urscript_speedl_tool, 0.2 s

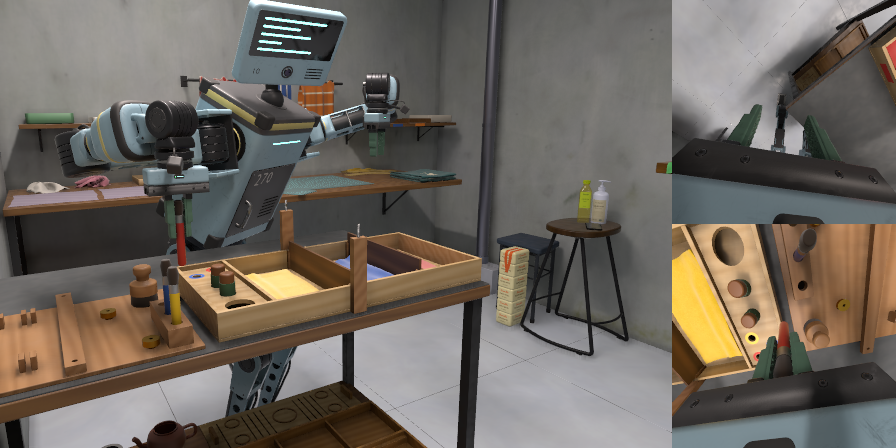R -301 217 942, 0 100 -1, -86 -1 -51, 18. L 130 121 1617, 0 100 0, -41 0 -91, 60. Base. Camera 377, 0 21 98, 100 1 0

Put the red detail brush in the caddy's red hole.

speedl(in_tool([-0.124, -0.121, 0.004, 0.00, 0.00, 0.00]), a=5) # right
rq_move(221) # right
speedl(in_tool([0.000, 0.000, 0.000, 0.00, 0.00, 0.00]), a=5) # left
rq_move(116) # left
set_base([0.000, 0.000, 0.00])
